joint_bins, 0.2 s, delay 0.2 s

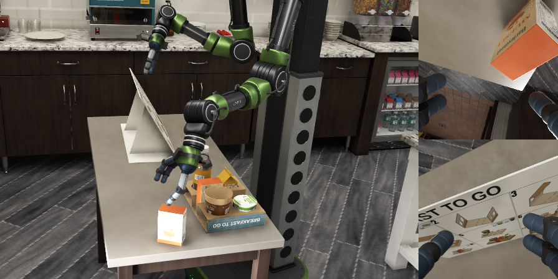R joints 35 -19 133 51 -99 94, 382 -299 302, 31 0 -95, -47 -87 -15, 68, tips 0 -43 146, 12 42 146, -12 42 146. L joints 23 12 78 -16 -56 -104, 608 410 158, 42 -26 -87, 15 97 -21, 81, tips 0 49 145, 12 -49 147, -12 -49 147. Torso joints 822. Base. Camera 1110 1503 811, -46 -80 -38, -88 48 6

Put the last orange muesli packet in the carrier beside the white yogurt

128 128 128 128 128 128 139 128 128 128 128 128 128 128 128 128 122 136 116 118 130 90 164 128 128 128 128 128 128 128 128 128 128 128 128 128
